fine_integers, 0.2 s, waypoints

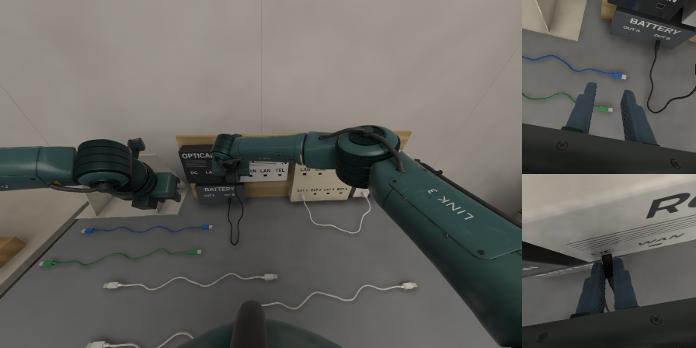R 617 65 949, 53 -1 -85, 0 -100 1, 11. L 455 221 1013, 53 0 -85, 0 -100 0, 30. Base. Camera 114 -5 1336, 80 -4 -60, -5 -100 0
61654,6464,94890,30128,27,8648,1085,45530,22070,101287,-30196,-51,-8596,2984,0,0,0

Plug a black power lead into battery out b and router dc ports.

61925,6344,94875,30077,18,8999,42,45693,22107,101166,-30212,-54,-8562,2984,26,-8,1
